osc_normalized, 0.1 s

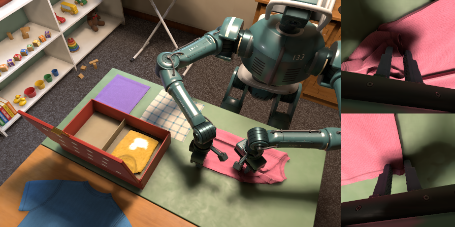R 513 -160 14, -1 0 -100, 100 -2 -1, 23. L 474 7 21, -1 0 -100, -59 -81 0, 22. Base. Camera 993 -67 946, -56 -25 -79, -40 92 -1

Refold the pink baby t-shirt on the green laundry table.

[-0.011, -0.003, 0.000, 0.000, 0.000, 0.000, 0.70, 0.006, 0.005, 0.005, 0.000, 0.000, 0.000, 0.68, 0.000, 0.000, 0.000]
